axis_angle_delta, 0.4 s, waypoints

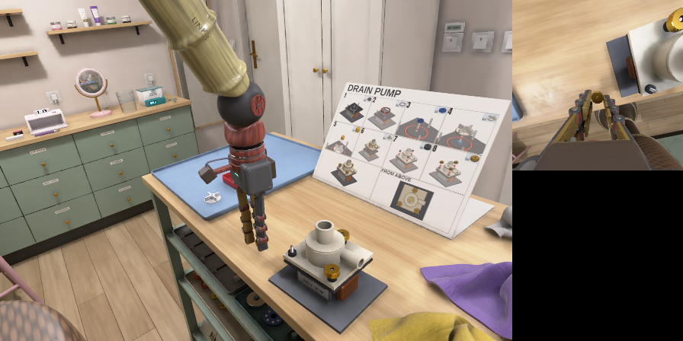R 530 71 60, 0 0 -100, -25 -97 0, 24. Camera 209 -385 466, 54 73 -42, 77 -63 -11

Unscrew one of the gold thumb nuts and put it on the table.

position: 0.1 0.7 -3.6; rotation: 0.17 -0.30 -0.94 1.8; gripper: 1.0
